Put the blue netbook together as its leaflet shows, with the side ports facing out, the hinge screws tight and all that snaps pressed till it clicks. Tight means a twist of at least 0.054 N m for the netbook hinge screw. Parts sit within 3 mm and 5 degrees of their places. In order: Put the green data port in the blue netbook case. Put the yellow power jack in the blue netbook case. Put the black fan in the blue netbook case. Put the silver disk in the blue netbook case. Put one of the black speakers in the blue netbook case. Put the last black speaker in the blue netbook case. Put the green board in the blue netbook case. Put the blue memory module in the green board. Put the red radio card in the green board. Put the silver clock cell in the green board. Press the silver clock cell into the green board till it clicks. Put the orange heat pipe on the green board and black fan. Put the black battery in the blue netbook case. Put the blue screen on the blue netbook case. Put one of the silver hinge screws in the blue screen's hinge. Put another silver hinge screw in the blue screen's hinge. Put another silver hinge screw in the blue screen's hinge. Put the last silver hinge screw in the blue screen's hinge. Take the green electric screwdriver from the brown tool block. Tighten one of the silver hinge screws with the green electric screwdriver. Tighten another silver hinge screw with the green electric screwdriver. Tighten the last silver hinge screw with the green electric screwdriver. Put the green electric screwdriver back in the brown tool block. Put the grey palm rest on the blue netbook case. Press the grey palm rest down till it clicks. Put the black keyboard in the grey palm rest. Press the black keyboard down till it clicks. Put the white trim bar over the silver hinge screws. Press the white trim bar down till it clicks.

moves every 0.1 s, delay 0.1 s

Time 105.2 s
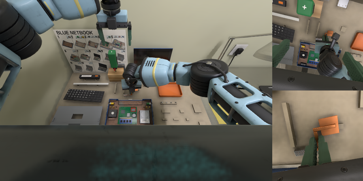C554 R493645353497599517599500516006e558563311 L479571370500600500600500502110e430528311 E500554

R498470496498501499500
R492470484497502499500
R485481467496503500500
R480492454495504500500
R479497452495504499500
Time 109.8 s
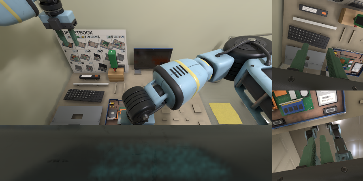C554 R504616285500600502600500503011e574547313 L426571369500600501600500501038e395530299 E500554

R506496495
R502499499
hold
hold
B501499498
B501495491
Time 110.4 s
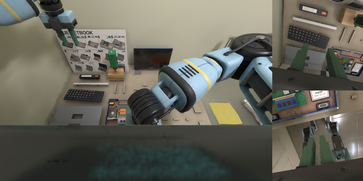C554 R508614282501600501600499503011e576545313 L426571369500600501600500501038e395530299 E500554

B502489481
B503482471
B504476463
B505472456
B505469449
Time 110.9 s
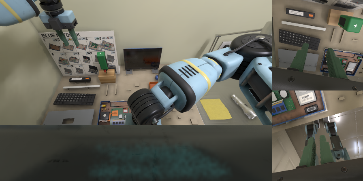C554 R508614282501600501600499503011e577545313 L426571369500600501600500501038e395530299 E500554

B505466443
B505464441
B506464440
B506464441
B505466443
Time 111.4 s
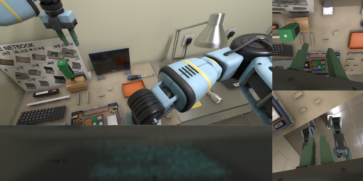C554 R508614282501600501600499503011e576545313 L426571369500600501600500501038e395530299 E500554

B504468447
B504471452
B504475459
B504480468
B503486477
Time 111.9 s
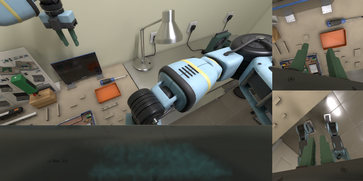C554 R508614282501600501600499503011e576545313 L426571369500600501600500501038e394530299 E500554

B502493487
hold
hold
hold
hold
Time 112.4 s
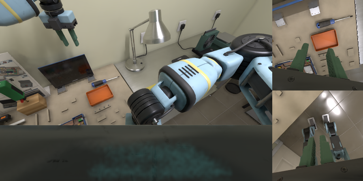C554 R508614282501600501600499503011e576545313 L426571369500600501600500501038e395530299 E500554

hold
L496503495500496500500
L490506490500492500500
L483509484500488500500
L480511480500484500500
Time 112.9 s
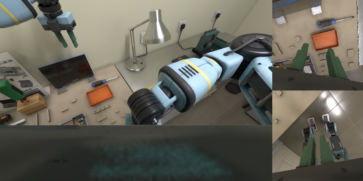C554 R508614282501600501600499503011e576545313 L424573367500600501600500507038e392531297 E500554

L477514477500482500500
L476515475500481500500
L476514475499481500500
L477513476499481500500
L477514476500481500500
